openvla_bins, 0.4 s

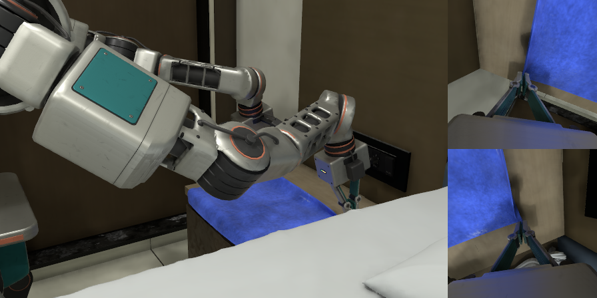R 287 151 1151, 26 85 47, 85 -43 30, 1. L 104 41 1453, 18 79 59, -84 44 -33, 2. Camera 588, -1 -94 -35

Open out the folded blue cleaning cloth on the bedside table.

144 130 138 131 130 123 0 143 130 138 128 131 123 0
